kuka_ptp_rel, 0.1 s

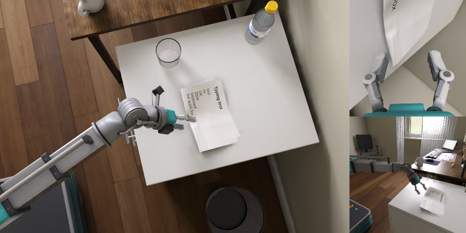R joints 68 118 118 -39 -53 -57, 268 -811 760, -25 -74 -62, 16 -66 73, 49. Torso joints 381. Camera 153 -743 1744, 15 -4 -99, -24 -97 0

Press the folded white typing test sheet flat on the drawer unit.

; hold
